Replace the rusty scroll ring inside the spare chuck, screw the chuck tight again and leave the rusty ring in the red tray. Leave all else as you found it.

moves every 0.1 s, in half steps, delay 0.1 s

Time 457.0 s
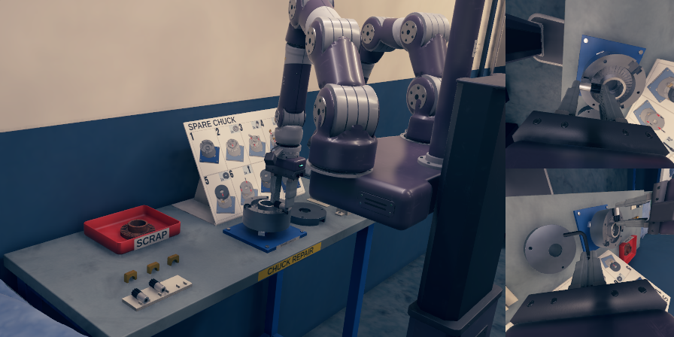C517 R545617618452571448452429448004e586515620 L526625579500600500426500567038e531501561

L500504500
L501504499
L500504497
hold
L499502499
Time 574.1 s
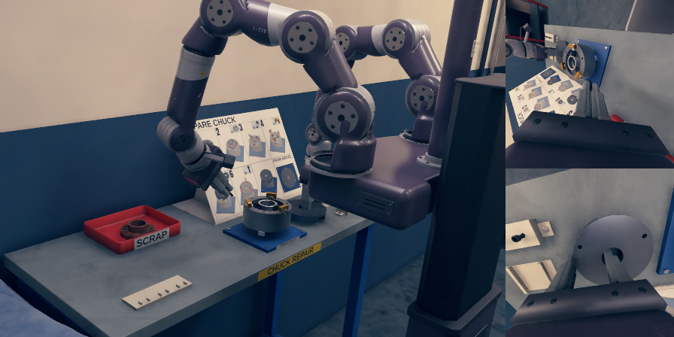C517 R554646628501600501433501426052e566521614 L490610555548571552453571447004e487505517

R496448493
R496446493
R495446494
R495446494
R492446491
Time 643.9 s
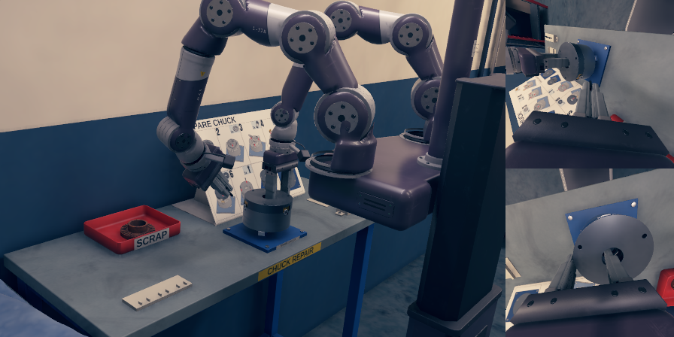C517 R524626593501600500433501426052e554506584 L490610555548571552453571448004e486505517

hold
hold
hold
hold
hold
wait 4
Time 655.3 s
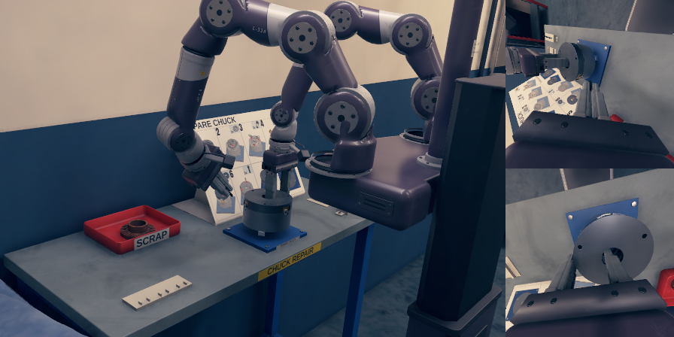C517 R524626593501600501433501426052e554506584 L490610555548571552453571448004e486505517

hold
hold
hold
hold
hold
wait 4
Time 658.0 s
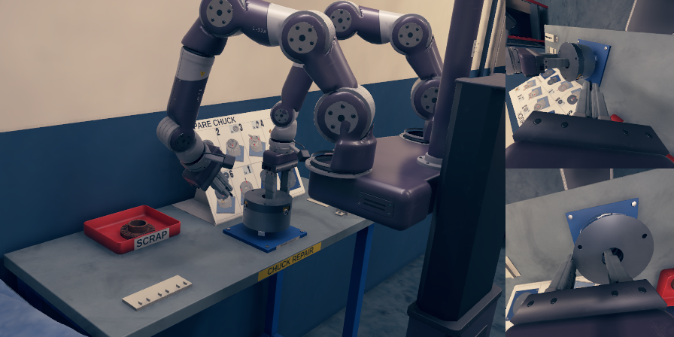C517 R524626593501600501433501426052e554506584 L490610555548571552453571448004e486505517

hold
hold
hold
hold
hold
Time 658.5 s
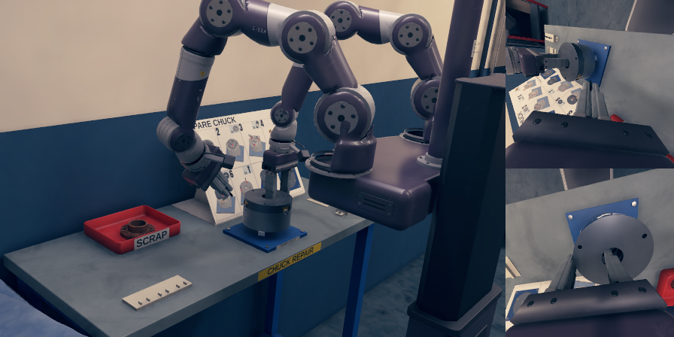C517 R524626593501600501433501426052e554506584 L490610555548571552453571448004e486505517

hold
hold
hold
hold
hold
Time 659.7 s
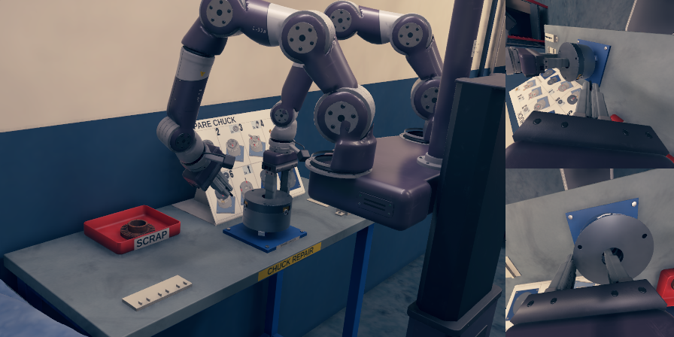C517 R524626593501600501433501426052e554506584 L490610555548571552453571448004e486505517

hold
hold
hold
hold
hold
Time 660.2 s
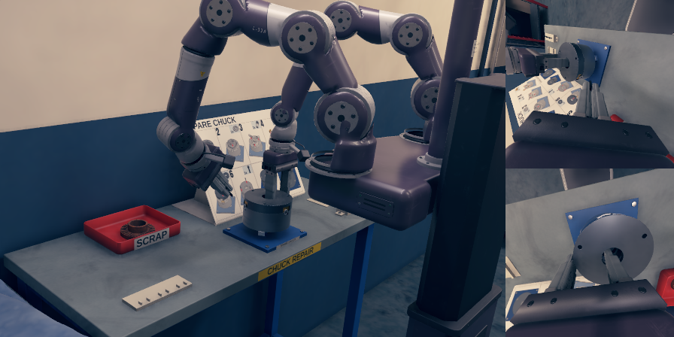C517 R524626593501600501433501426052e554506584 L490610555548571552453571448004e486505517

hold
hold
hold
hold
hold
hold
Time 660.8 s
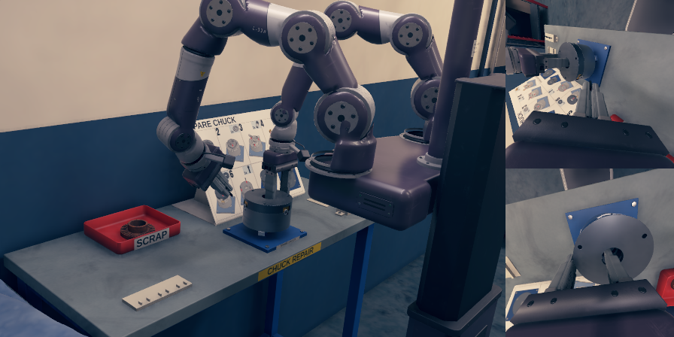C517 R524626593501600501433501426052e554506584 L490610555548571552453571448004e486505517

hold
hold
hold
hold
hold
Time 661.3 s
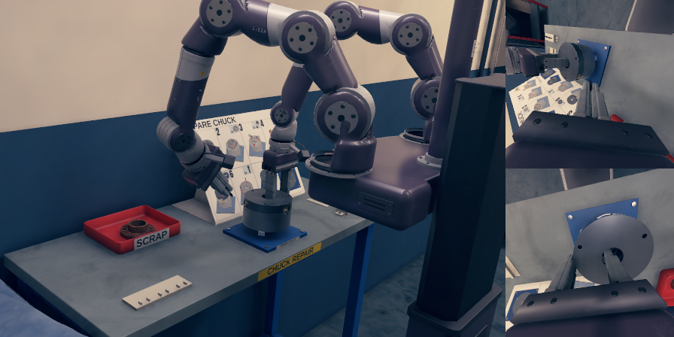C517 R524626593501600500433501426052e554506584 L490610555548571552453571448004e486505517

hold
hold
hold
hold
hold
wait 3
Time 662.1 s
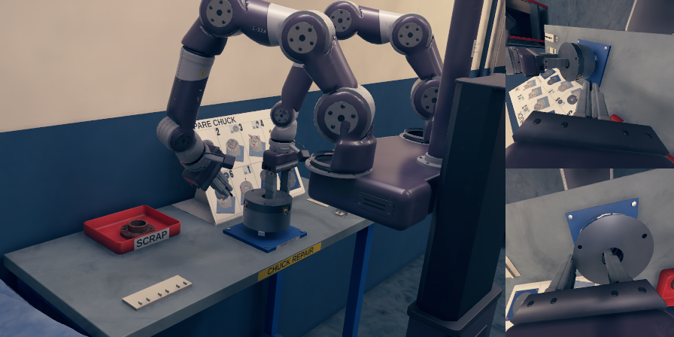C517 R524626593501600501433501426052e554506584 L490610555548571552453571448004e486505517

hold
hold
hold
hold
hold
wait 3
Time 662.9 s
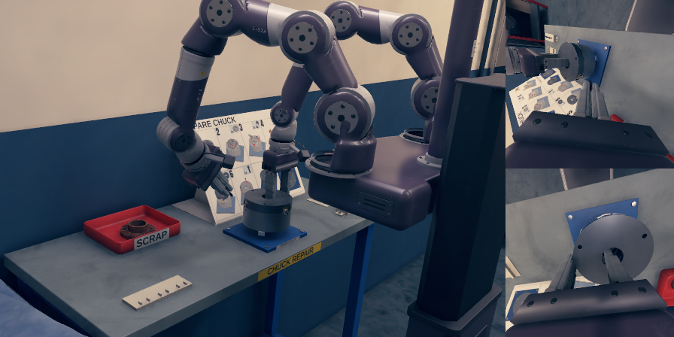C517 R524626593501600501433501426052e554506584 L490610555548571552453571448004e486505517

hold
hold
hold
hold
hold
hold
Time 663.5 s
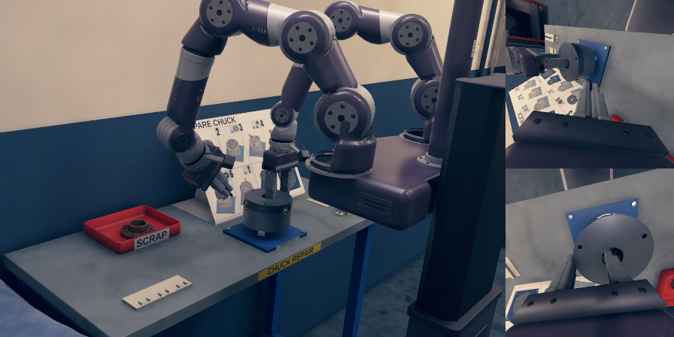C517 R524626593501600501433501426052e554506584 L490610555548571552453571448004e486505517

hold
hold
hold
hold
hold
hold
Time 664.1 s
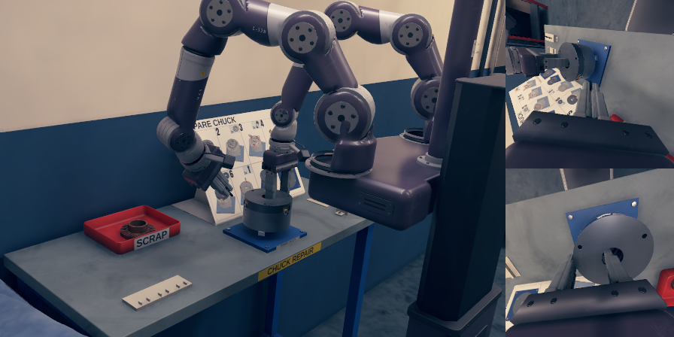C517 R524626593501600501433501426052e554506584 L490610555548571552453571448004e486505517

hold
hold
hold
hold
hold
hold
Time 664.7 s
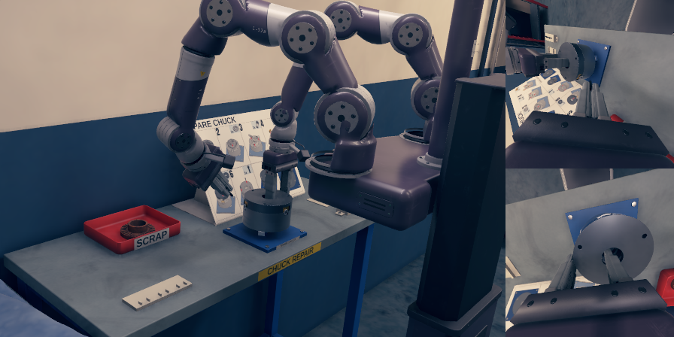C517 R524626593501600501433501426052e554506584 L490610555548571552453571448004e486505517

hold
hold
hold
hold
hold
hold
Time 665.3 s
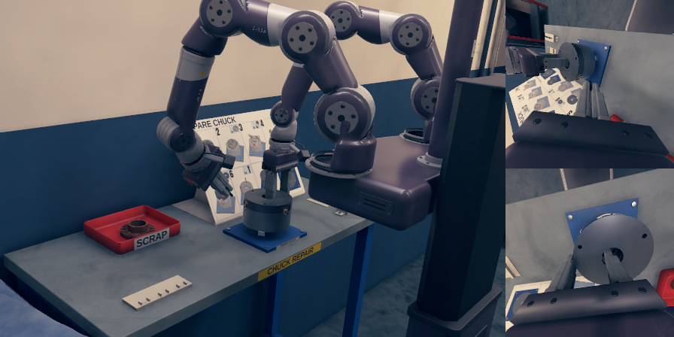C517 R524626593501600500433501426052e554506584 L490610555548571552453571448004e486505517

hold
hold
hold
hold
hold
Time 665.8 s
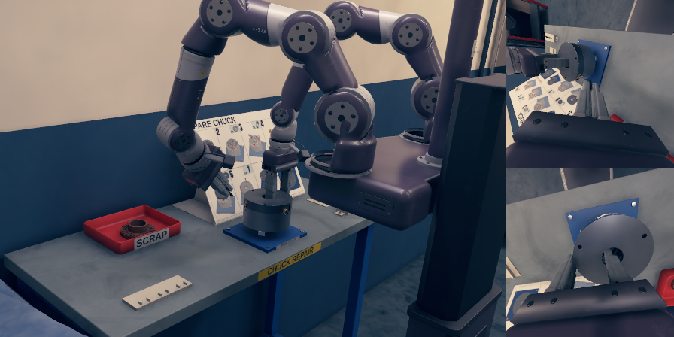C517 R524626593501600501433501426052e554506584 L490610555548571552453571448004e486505517

hold
hold
hold
hold
hold
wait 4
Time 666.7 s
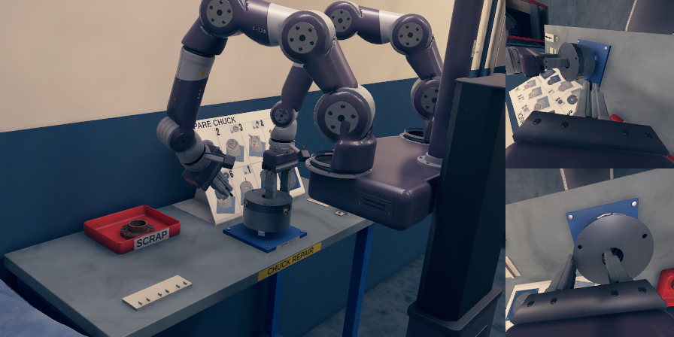C517 R524626593501600501433501426052e554506584 L490610555548571552453571448004e486505517

hold
hold
hold
hold
hold
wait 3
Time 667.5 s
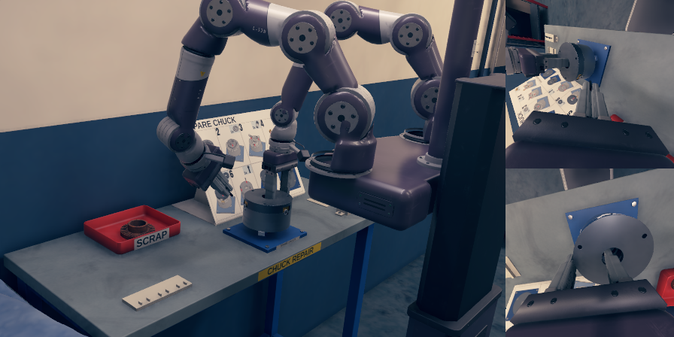C517 R524626593501600501433501426052e554506584 L490610555548571552453571448004e486505517

hold
hold
hold
hold
hold
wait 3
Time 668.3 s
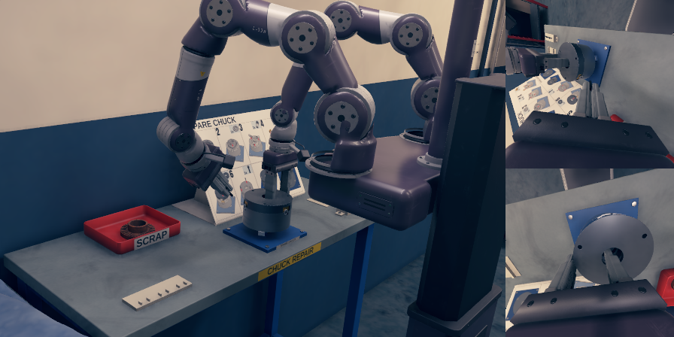C517 R524626593501600501433501426052e554506584 L490610555548571552453571448004e486505517

hold
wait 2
R503494497
hold
hold
R501494499
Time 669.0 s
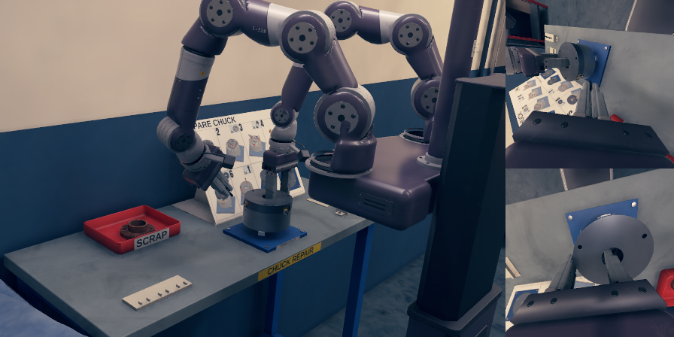C517 R524626593501600501433501426052e554506584 L490610555548571552453571448004e486505517

hold
hold
hold
hold
hold
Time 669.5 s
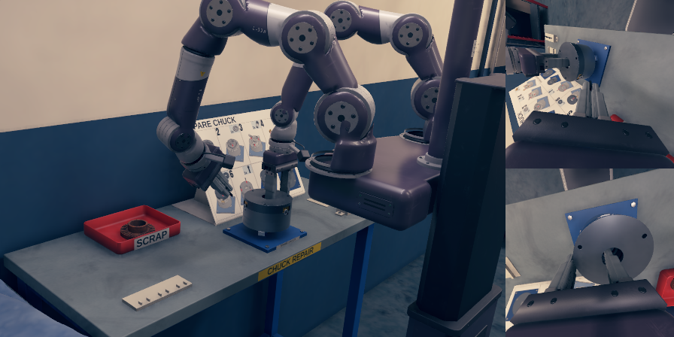C517 R524626593501600501433501426052e554506584 L490610555548571552453571448004e486505517

hold
hold
hold
hold
R503496500
hold
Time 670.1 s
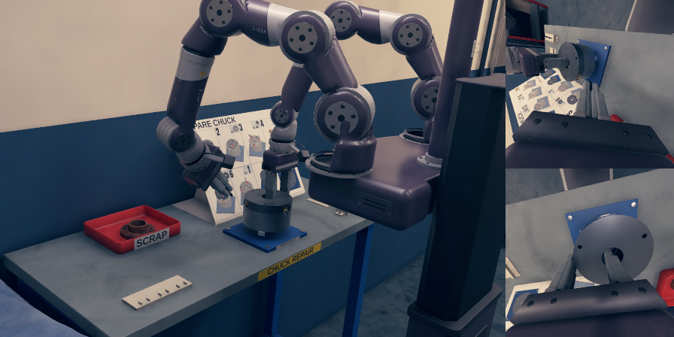C517 R524626593501600500433501426052e554506584 L490610555548571552453571448004e486505517

hold
hold
hold
hold
R501494501
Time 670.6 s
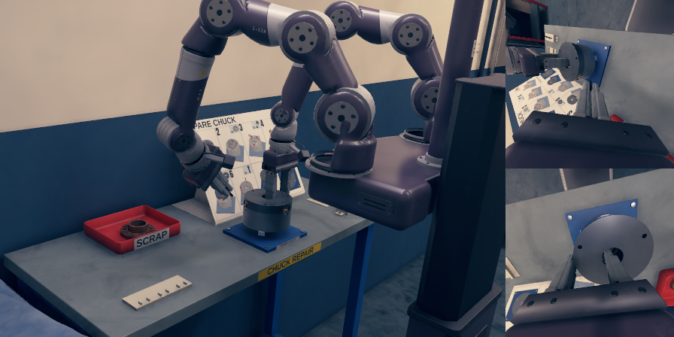C517 R524626593500600500433500426052e554506584 L490610555548571552453571448004e486505517

hold
hold
hold
hold
hold
hold
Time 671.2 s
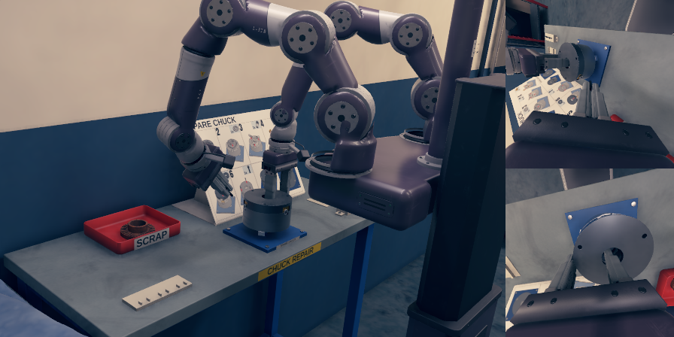C517 R524626593501600500433501426052e553506584 L490610555548571552453571448004e486505517

hold
hold
hold
hold
hold
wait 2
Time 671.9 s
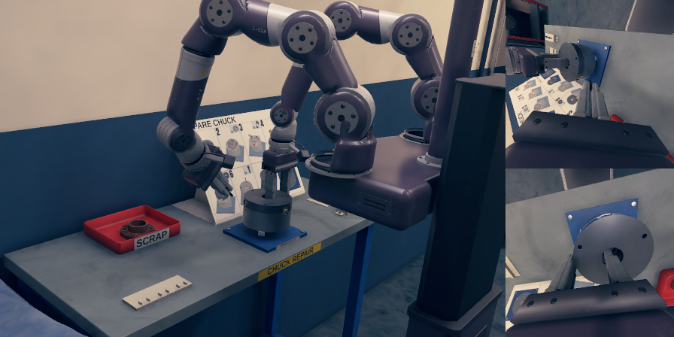C517 R524626593501600501433501426052e553506584 L490610555548571552453571448004e486505517

hold
hold
hold
hold
hold
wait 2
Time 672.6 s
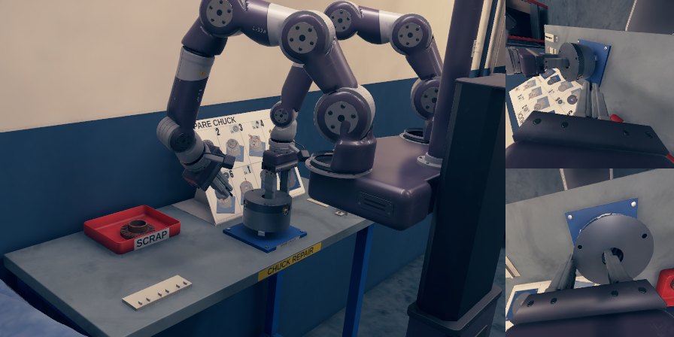C517 R524626593501600501433501426052e553506584 L490610555548571552453571448004e486505517

hold
hold
hold
hold
hold
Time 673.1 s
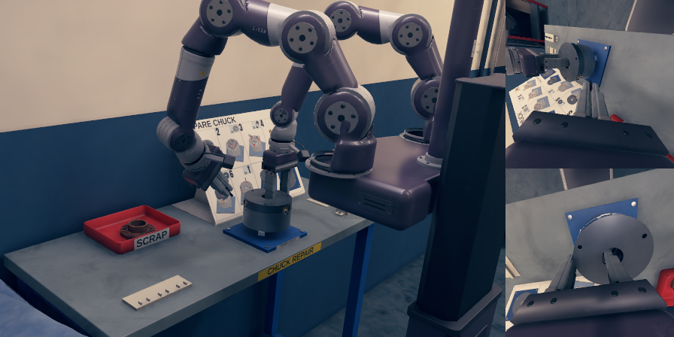C517 R524626593501600500433501426052e553506584 L490610555548571552453571448004e486505517

hold
hold
hold
hold
hold
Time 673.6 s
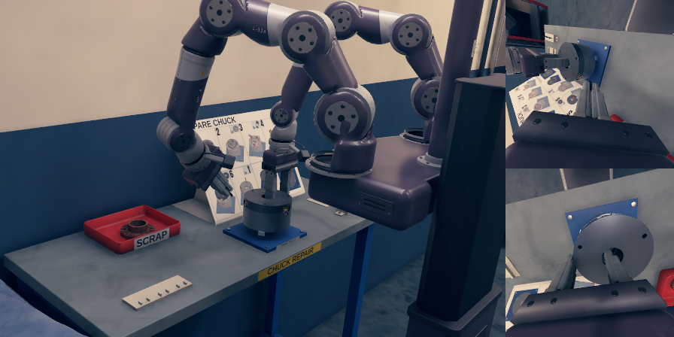C517 R524626593501600500433501426052e554506584 L490610555548571552453571448004e486505517

hold
hold
hold
hold
hold
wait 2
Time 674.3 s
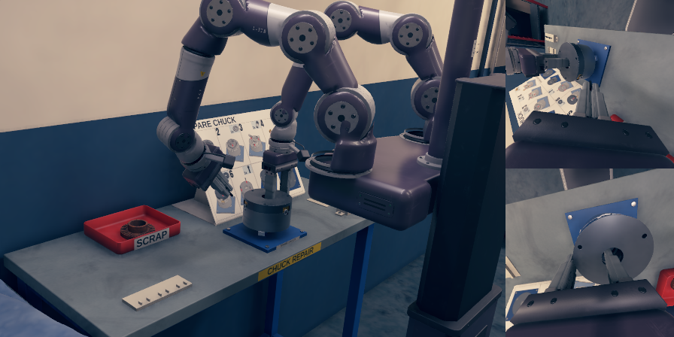C517 R524626593500600500433501426052e553506584 L490610555548571552453571448004e486505517

hold
hold
hold
hold
hold
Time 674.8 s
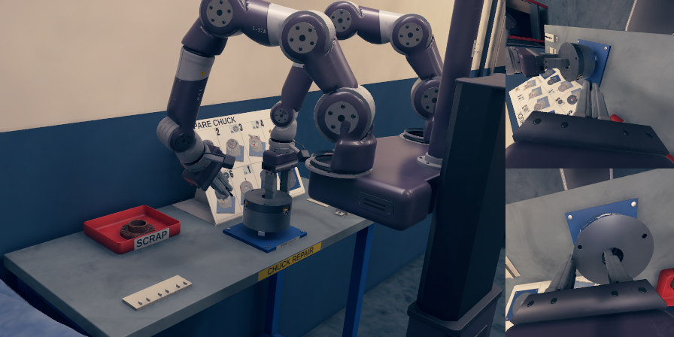C517 R524626593500600500433501426052e554506584 L490610555548571552453571448004e486505517

hold
hold
hold
hold
hold
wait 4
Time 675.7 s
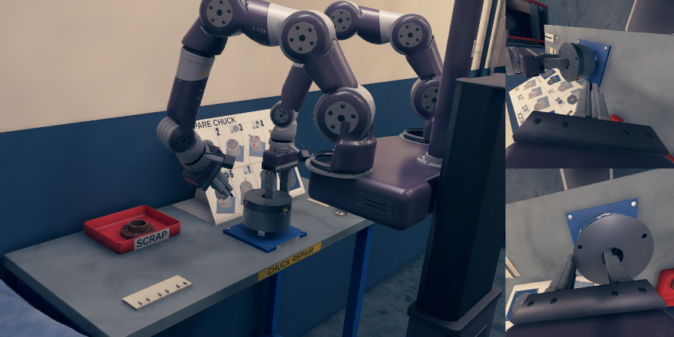C517 R524626593501600500433501426052e554506584 L490610555548571552453571448004e486505517

hold
hold
hold
hold
hold
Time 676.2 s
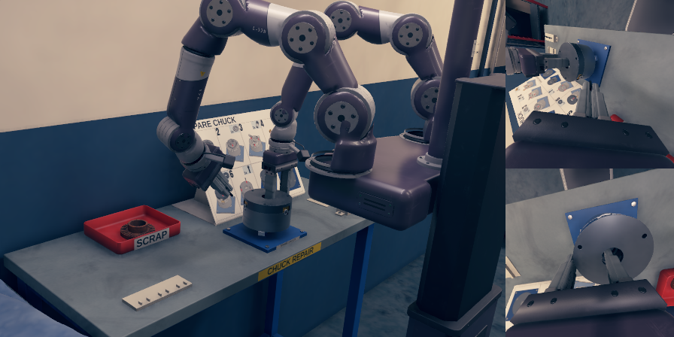C517 R524626593501600500433501426052e554506584 L490610555548571552453571448004e486505517

hold
hold
hold
hold
hold
hold
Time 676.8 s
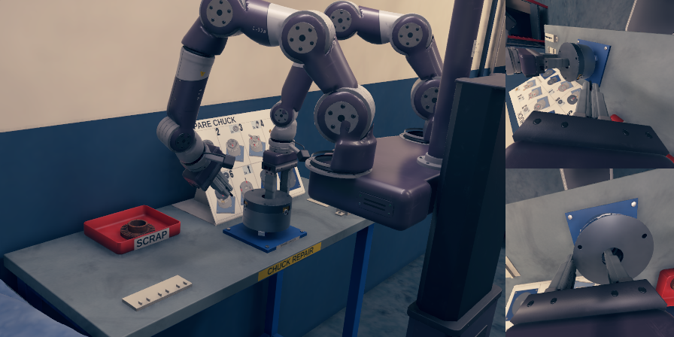C517 R524626593501600501433501426052e553506584 L490610555548571552453571448004e486505517

hold
R503494497
hold
hold
hold
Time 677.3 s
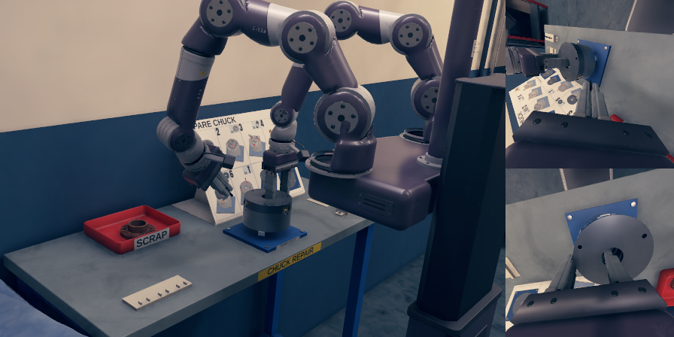C517 R524626593501600500433501426052e554506584 L490610555548571552453571447004e486505517

hold
hold
R503496500
hold
hold
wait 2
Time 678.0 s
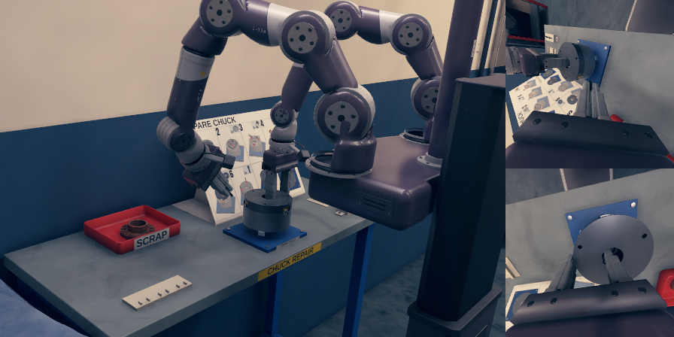C517 R524626593501600500433501426052e554506584 L490610555548571552453571448004e486505517

R501496501
hold
hold
hold
R503496500
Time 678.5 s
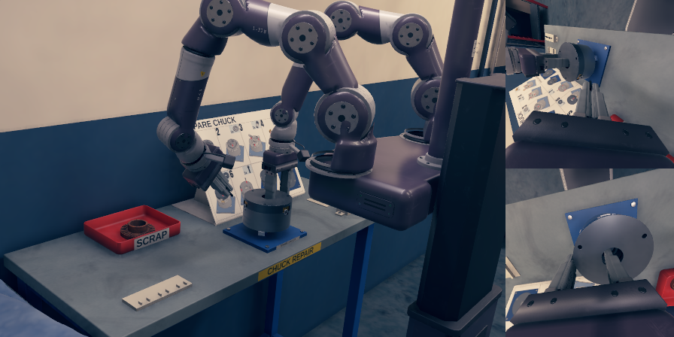C517 R524626593500600500433501426052e554506584 L490610555548571552453571448004e486505517

hold
R503496500
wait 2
R503496500500500500515
R503496500500500500508
hold
